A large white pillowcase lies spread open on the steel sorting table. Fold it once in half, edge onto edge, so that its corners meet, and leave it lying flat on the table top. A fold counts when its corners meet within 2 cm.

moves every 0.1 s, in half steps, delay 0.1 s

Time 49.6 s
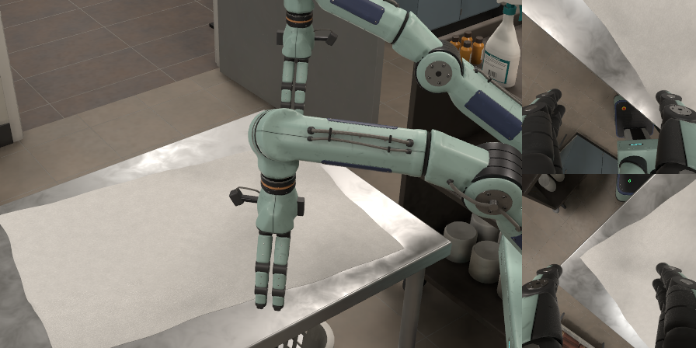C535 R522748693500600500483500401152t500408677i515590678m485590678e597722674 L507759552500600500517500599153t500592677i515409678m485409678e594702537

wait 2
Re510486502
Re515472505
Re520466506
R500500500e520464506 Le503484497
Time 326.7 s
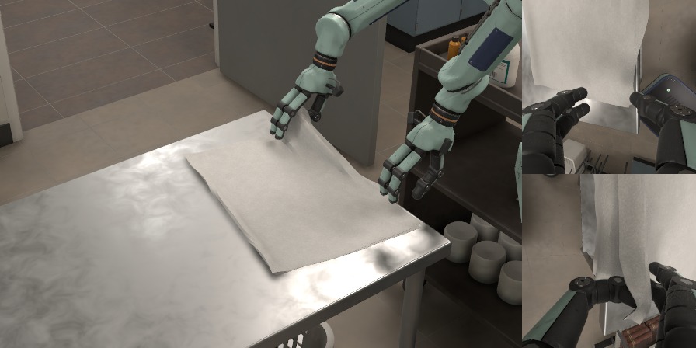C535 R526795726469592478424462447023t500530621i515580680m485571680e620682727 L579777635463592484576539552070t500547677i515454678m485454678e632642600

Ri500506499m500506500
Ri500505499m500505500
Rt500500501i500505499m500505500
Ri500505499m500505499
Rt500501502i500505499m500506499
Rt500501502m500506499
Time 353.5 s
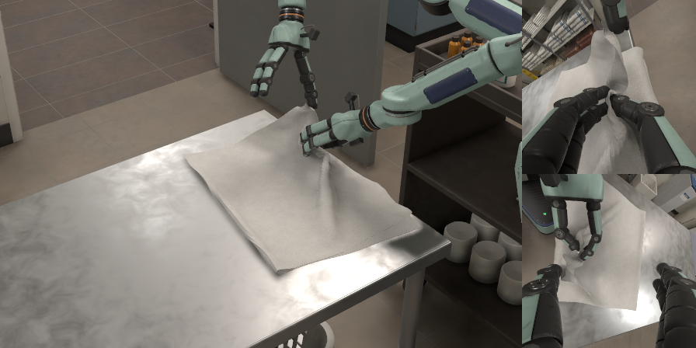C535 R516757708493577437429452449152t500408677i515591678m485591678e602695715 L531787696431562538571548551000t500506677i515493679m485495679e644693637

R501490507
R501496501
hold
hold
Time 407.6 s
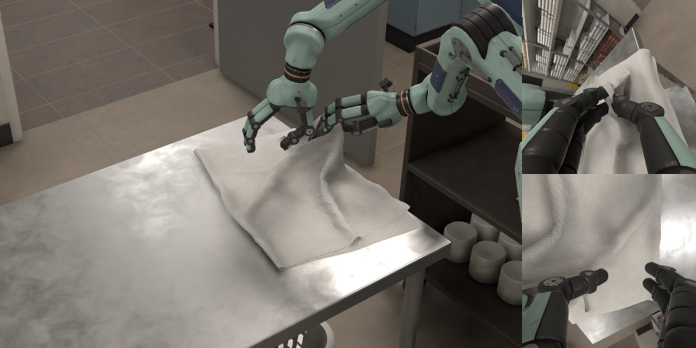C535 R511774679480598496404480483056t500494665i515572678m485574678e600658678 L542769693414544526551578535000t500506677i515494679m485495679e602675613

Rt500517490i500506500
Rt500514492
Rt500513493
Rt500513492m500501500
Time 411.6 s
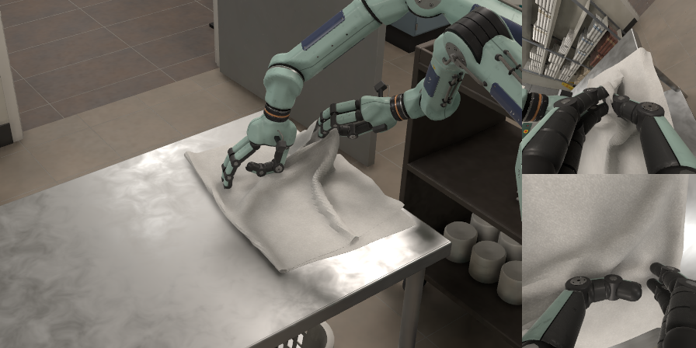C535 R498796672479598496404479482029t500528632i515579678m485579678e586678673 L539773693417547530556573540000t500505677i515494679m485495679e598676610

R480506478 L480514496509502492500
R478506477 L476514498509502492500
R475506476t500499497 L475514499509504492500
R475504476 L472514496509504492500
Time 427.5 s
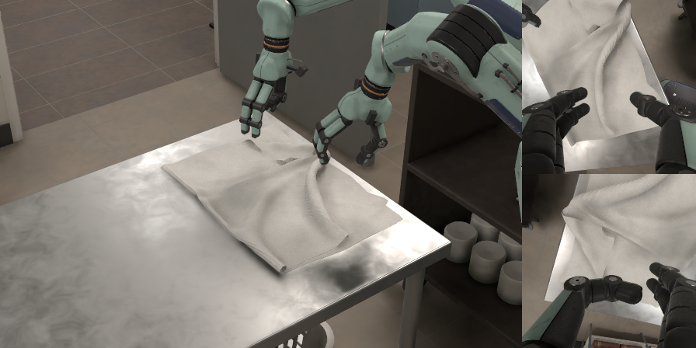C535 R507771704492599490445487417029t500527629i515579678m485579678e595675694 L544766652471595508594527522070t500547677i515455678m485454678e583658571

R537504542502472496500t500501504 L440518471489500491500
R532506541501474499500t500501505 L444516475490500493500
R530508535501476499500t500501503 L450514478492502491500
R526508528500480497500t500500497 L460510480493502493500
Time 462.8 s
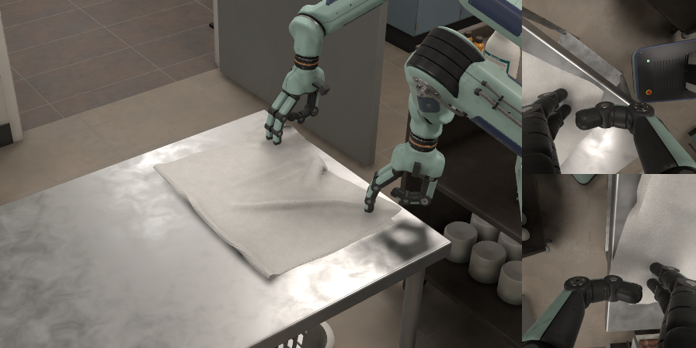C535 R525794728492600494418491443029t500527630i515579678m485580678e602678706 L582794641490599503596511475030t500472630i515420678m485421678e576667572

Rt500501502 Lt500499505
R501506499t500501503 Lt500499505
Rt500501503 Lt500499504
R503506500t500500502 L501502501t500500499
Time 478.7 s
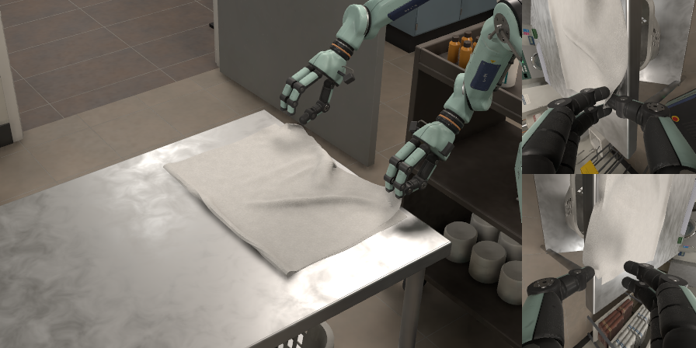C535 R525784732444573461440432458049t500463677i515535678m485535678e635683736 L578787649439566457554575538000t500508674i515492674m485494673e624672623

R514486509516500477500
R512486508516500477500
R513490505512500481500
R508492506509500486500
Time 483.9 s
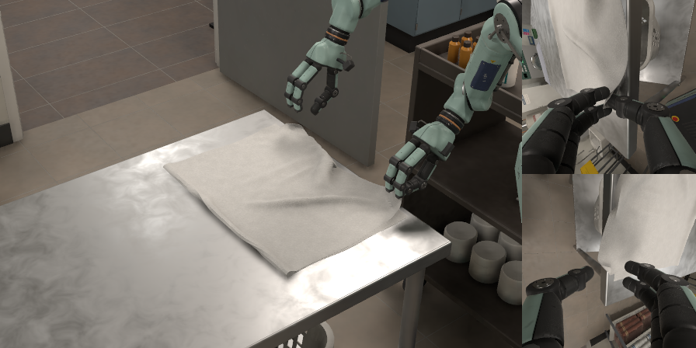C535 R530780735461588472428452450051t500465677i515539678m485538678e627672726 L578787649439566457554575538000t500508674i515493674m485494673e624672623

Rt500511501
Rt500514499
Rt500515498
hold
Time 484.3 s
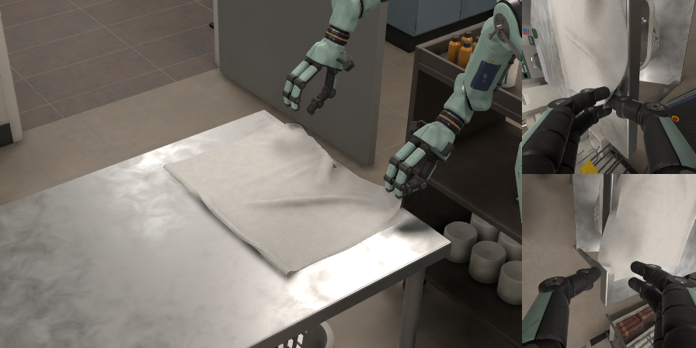C535 R530780735461588472428452450043t500480678i515546678m485546678e627672726 L578787649439566457554575538000t500508674i515493674m485494673e624672623

hold
hold
hold
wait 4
R497500503501492499500
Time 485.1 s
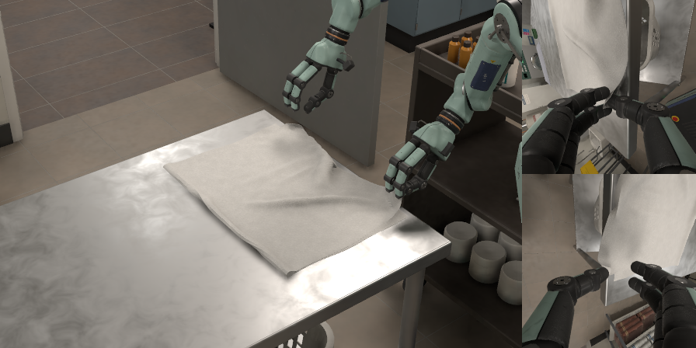C535 R530780735461588472428452450035t500488676i515546678m485546678e627672726 L578787649439566457554575538000t500508674i515493674m485494673e624672623

R494500505503482497500
R490500507504474496500
R488502508507468496500
R486504508507466496500
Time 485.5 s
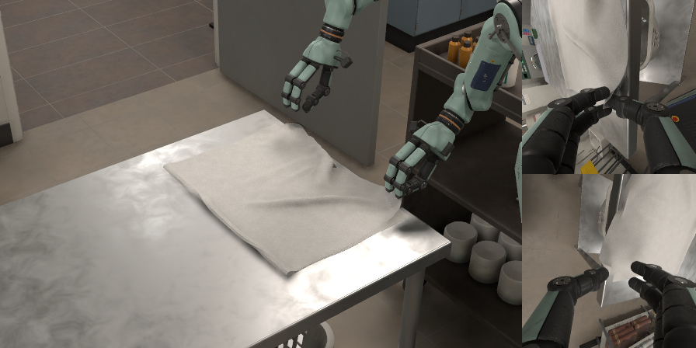C535 R528781736468589469437455436035t500488676i515546678m485546678e623677726 L578787649439566457554575538000t500508674i515493674m485494673e624671623

R486504508506466495500
R487502507506468495500
R486500505507466496500
R486502505507466496500
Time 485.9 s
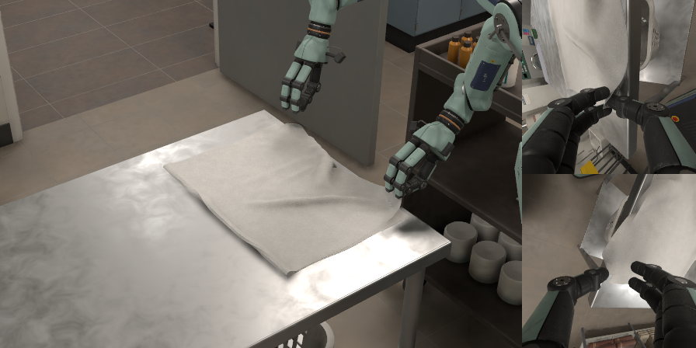C535 R526781738479592466454460421035t500488676i515546678m485546678e615686725 L578787649439566457554575538000t500508674i515493674m485494673e624671623

R484504506507468496500
R487508507506472495500
R489510502504478496500
R493518498503486497500
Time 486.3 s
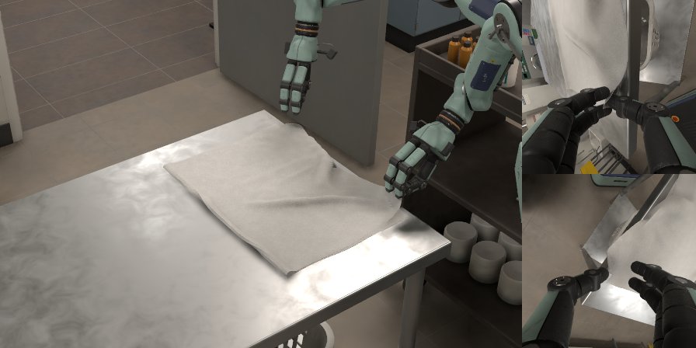C535 R523782739488593467469465412035t500488676i515546678m485546678e608693722 L578787649439566457554575538000t500508674i515493674m485494673e624671623

R496522498
R499526499
R497526497
R497524494
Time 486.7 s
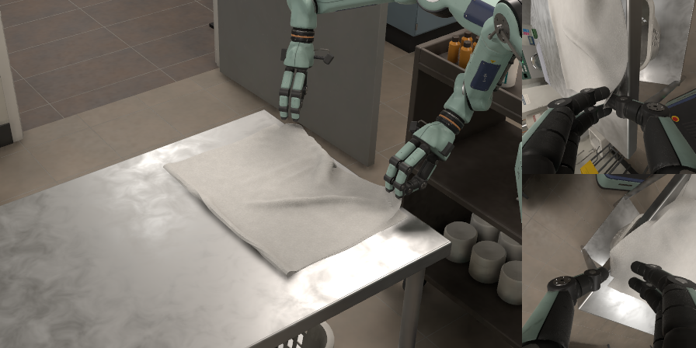C535 R522788738490594467472466410035t500488676i515546678m485546678e604700720 L578787649439566457554575538000t500508674i515493674m485494673e624672623

R497520491
R497514491
R497510491
R497506491
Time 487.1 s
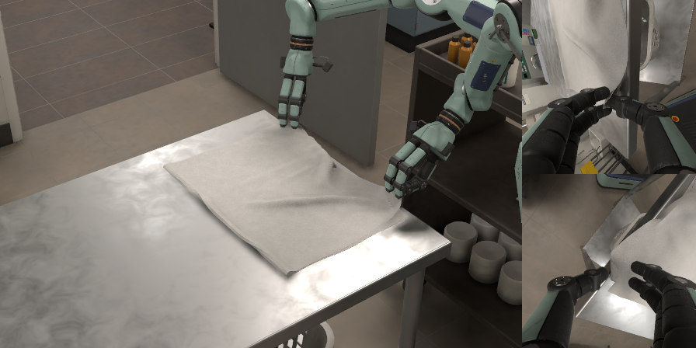C535 R522791737490594467472466410035t500488676i515546678m485546678e604701720 L578787649439566457554575538000t500508674i515493674m485494673e624672623

R496506493
hold
hold
hold
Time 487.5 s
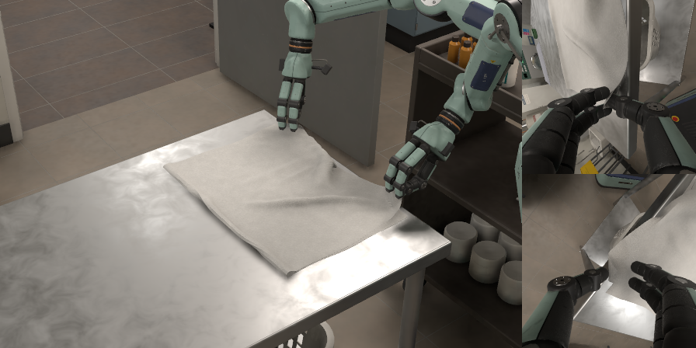C535 R521792736490594467472466410035t500488676i515546678m485546678e604701720 L578787649439566457554575538000t500508674i515493674m485494673e624672623

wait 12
R499500499509500497500
R497502497517500495500
R496500496520500495500
R496500498520500495500
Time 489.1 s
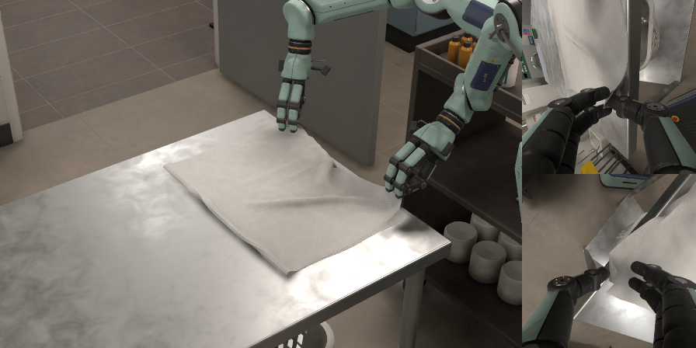C535 R521793736492596474471473408035t500488676i515546678m485546678e602697717 L578787649439566457554575538000t500508674i515493674m485494673e624672623

R497500500
R499498499504500499500
hold
hold
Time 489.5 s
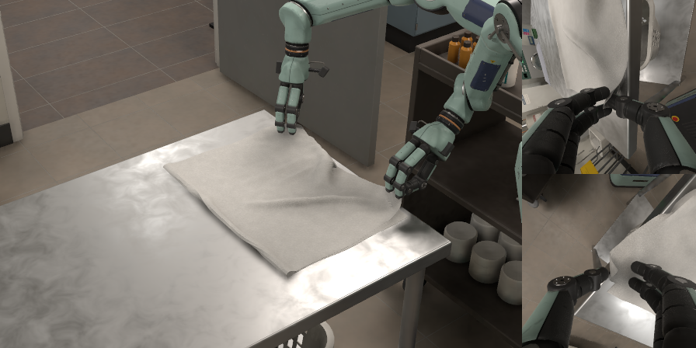C535 R521793736494598481471480406035t500488676i515546678m485546678e602695715 L578787649439566457554575538000t500508674i515493674m485494673e624672623

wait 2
Rt500506497i500489501m500489501
R500500500i500485499m500485499
Ri500483497m500483497
Ri500483496m500483496
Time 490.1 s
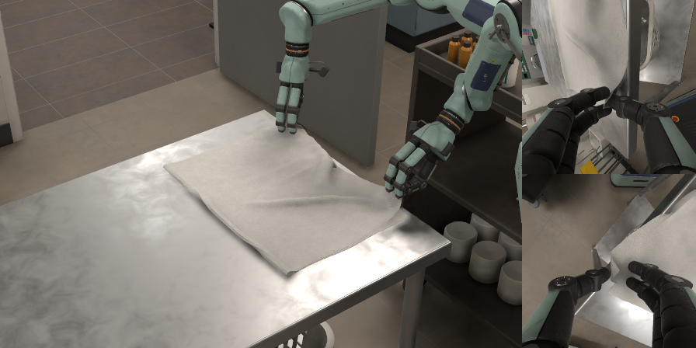C535 R521793736494598481471480406020t500493674i515536678m485535678e602695715 L578787649439566457554575538000t500508674i515493674m485494673e624672623

Ri500484495m500484495
Ri500484495m500484495
Ri500485495m500485495
Ri500487495m500487495
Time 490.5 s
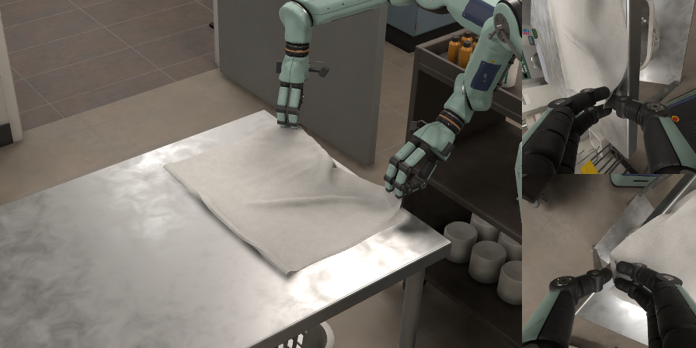C535 R521793736494598481471480406000t500494673i515516672m485516672e602695715 L578787649439566457554575538000t500508674i515493674m485494673e624672623

Ri500488496m500488496
Ri500488496m500488496
Ri500489496m500489496
Ri500489495m500488495
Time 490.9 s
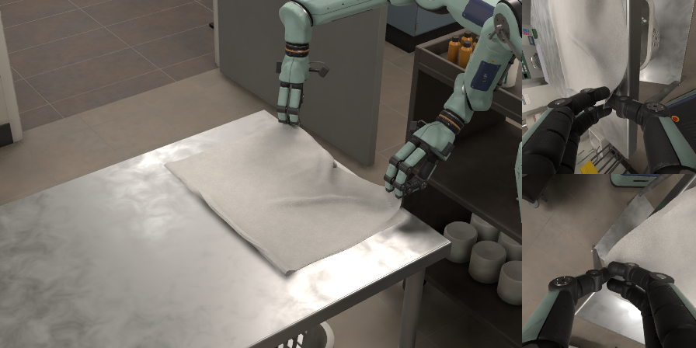C535 R521793736494598481471480406000t500491675i515505669m485505669e602695715 L578787649439566457554575538000t500508674i515493674m485494673e624672623

Ri500489496m500489495
Ri500491496
hold
hold
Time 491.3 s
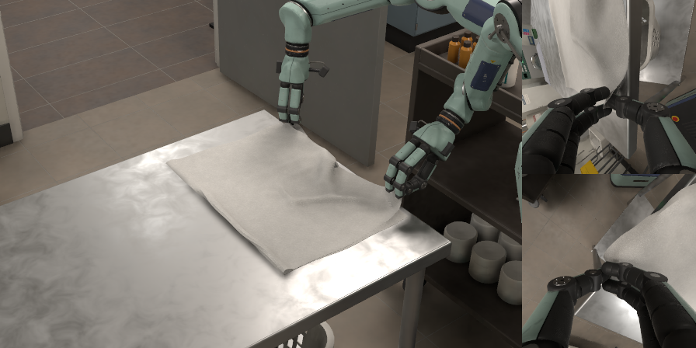C535 R521793736494598481471480406000t500490675i515497666m485499667e602695715 L578787649439566457554575538000t500508674i515493674m485494673e624672623

hold
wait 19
R503496500t500491501i500518509m500516508
R504490502t500488501i500521509m500519508
R504486502t500485502i500521509m500522509
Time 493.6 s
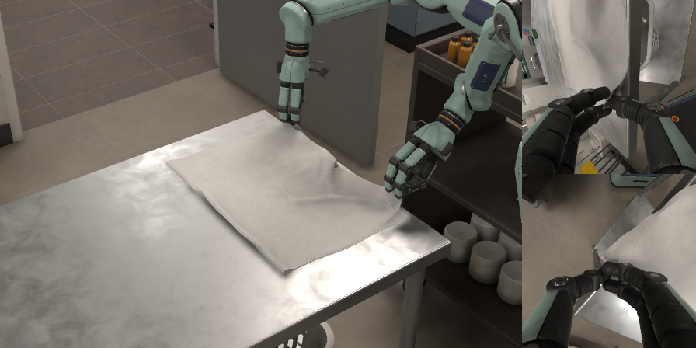C535 R521792736494598481471480406003t500483676i515508673m485509673e602694716 L578787649439566457554575538000t500508674i515493674m485494673e624672623

R504484502t500487501i500520506m500520506
R507482502500502500500t500488500i500517503m500517503
R507482502499504501500t500488500i500516502m500515502
R510482502494512503500m500509500
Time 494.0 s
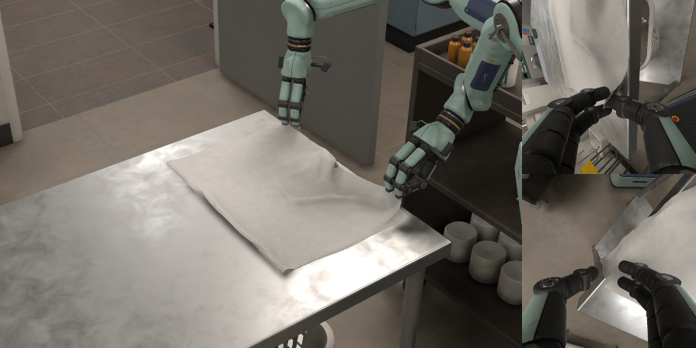C535 R522788737493598481470480407040t500468677i515530678m485531678e604690716 L578787649439566457554575538000t500508674i515493674m485494673e624672623

R511486500491520505500
R514488501490526507500
R516486496488530508500
R517486498487534509500i500501500
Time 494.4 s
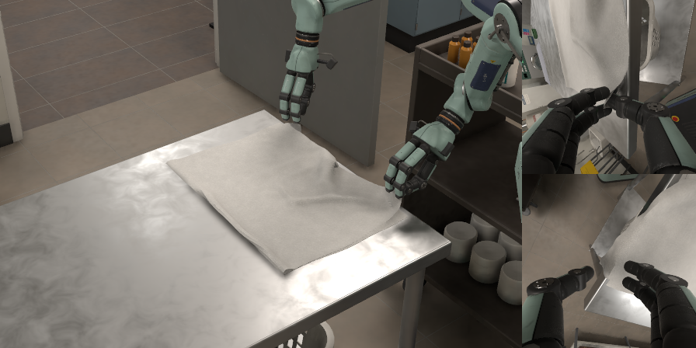C535 R525785737485596477455472415049t500463677i515535678m485535678e611684720 L578787649439566457554575538000t500508674i515493674m485494673e624672623

R516488499487534509500
R516490499487534509500
R516490499487532509500
R516488499487532509500
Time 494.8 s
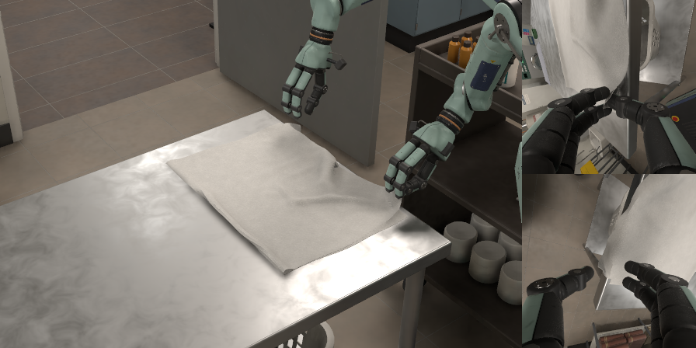C535 R527783736474593473439463430050t500463677i515535678m485535678e617679723 L578787649439566457554575538000t500508674i515493674m485494673e624672623

R516488499487530509500
R514490501488526508500
R510492499491520505500
R504494499496510504500
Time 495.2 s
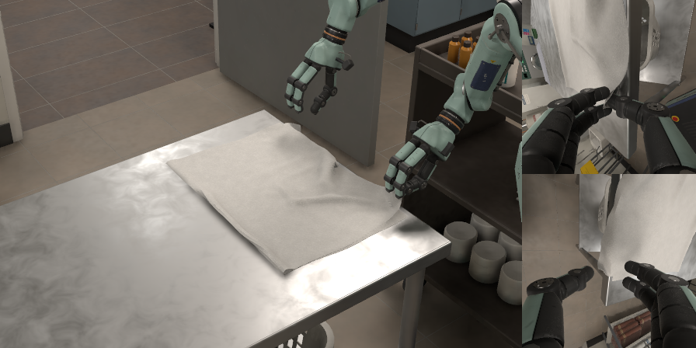C535 R530781736462588473428453448050t500463677i515535678m485535678e627673727 L578787649439566457554575538000t500508674i515493674m485494673e624672623

hold
R500500500500500500500
hold
hold
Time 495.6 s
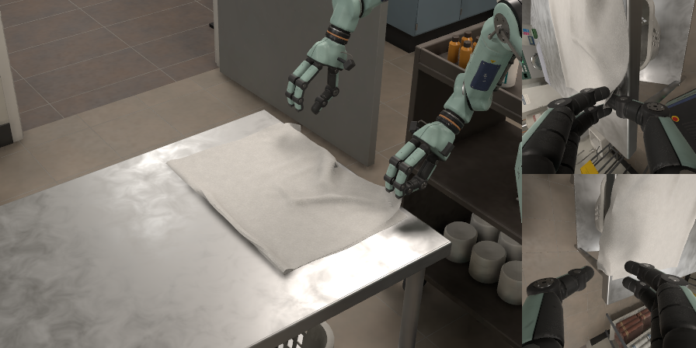C535 R530781736461588473428452450050t500463677i515535678m485535678e628673727 L578787649439566457554575538000t500508674i515493674m485494673e624672623

hold
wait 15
R501510501496500504500
R504522502494500508500
R507530505492500512500
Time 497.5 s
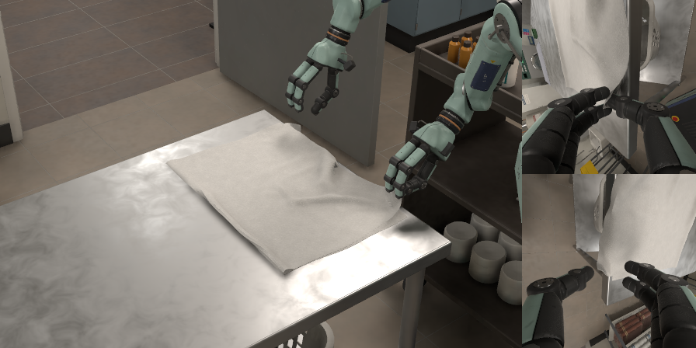C535 R531783736459586471429449451050t500463677i515535678m485535678e629675729 L578787649439567457554575538000t500508674i515493674m485494673e624672623

R507532505490500515500
R507534505488500517500
R507538502488500517500
R504538499487500518500
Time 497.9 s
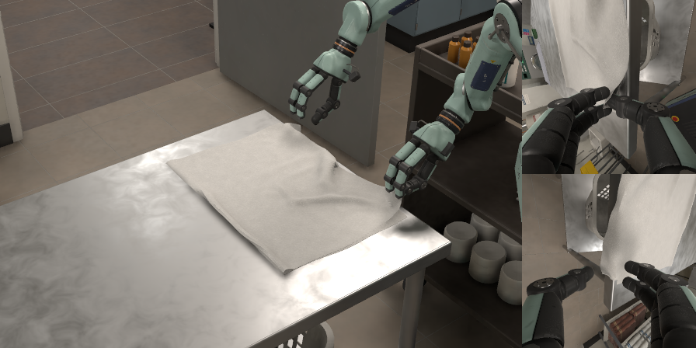C535 R532790737450579464436438455050t500463677i515535678m485535678e635684737 L578787649439567457554575538000t500508674i515493674m485494673e624671623

R499536496488500519500
R492532494488500519500
R486528491490500515500
R485520490493502510500
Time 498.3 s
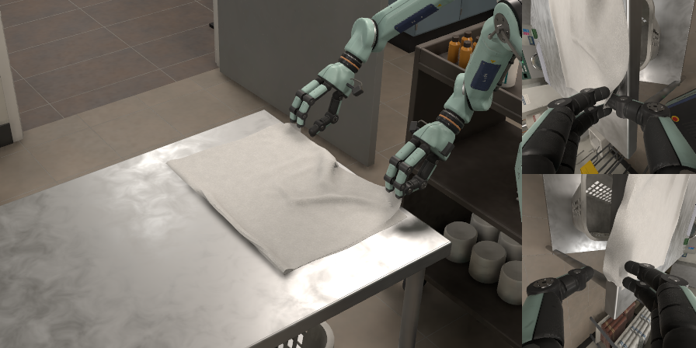C535 R530797736441569458444427460050t500463677i515535678m485535678e640698743 L578787649439567457554575538000t500508674i515493674m485494673e624671623

R483508488495502507500
R482502487
R481498485
R481500485
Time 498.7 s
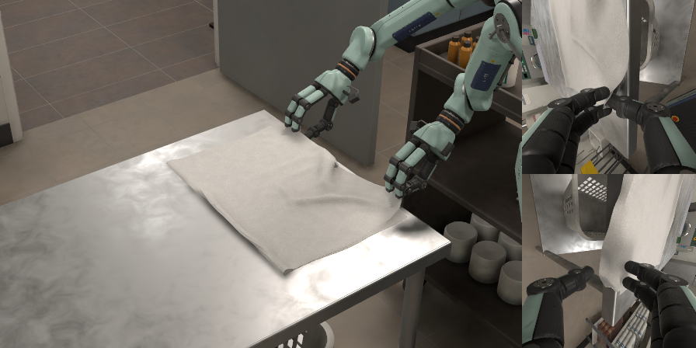C535 R526798733438566457446425462050t500463677i515535678m485535678e639701744 L578787649439566457554575538000t500508674i515493674m485494673e624672623

R484500485
R486494488
R489486491
R493480495
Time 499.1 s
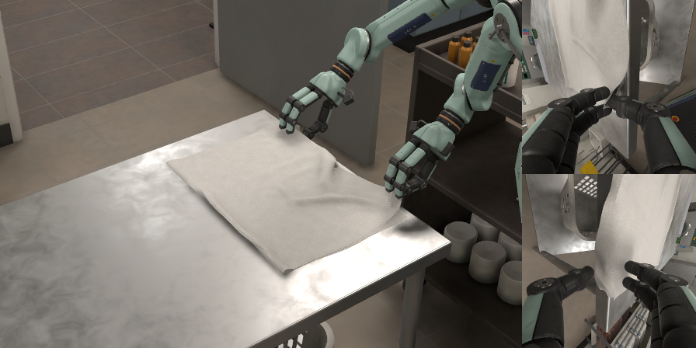C535 R523797731438566457446425462050t500463677i515535678m485535678e637700743 L578787649439566457554575538000t500508674i515493674m485494673e624672623

R499478499
R500478500
R499476501
R497476500
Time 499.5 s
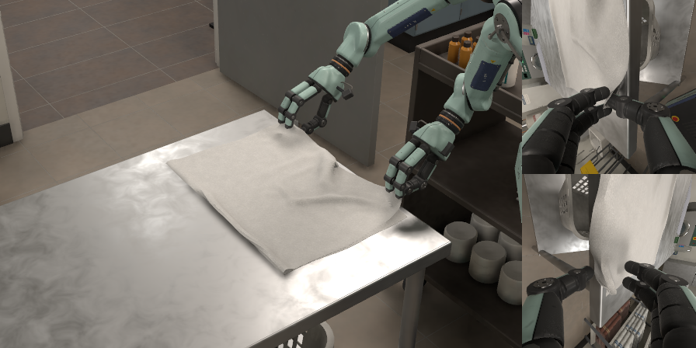C535 R523792731438566457446425462050t500463677i515535678m485535678e637697742 L578787649439566457554575538000t500508674i515493674m485494673e624672623

R497476497
R497480497
R497486497
R499494499
